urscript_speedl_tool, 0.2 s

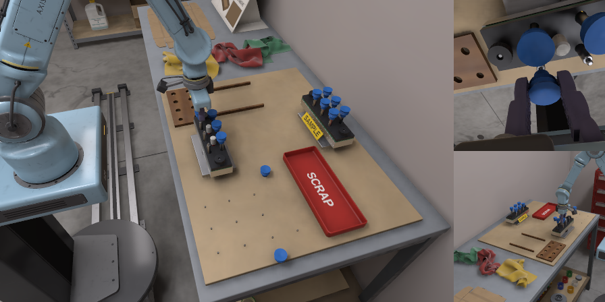R -89 546 677, 0 100 0, 27 0 -96, 26. Base. Camera 683, -1 73 69, 100 2 0

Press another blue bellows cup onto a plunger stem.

speedl(in_tool([0.000, 0.000, 0.021, 0.00, 0.00, 0.00]), a=5)
rq_move(193)
set_base([0.000, 0.000, 0.00])
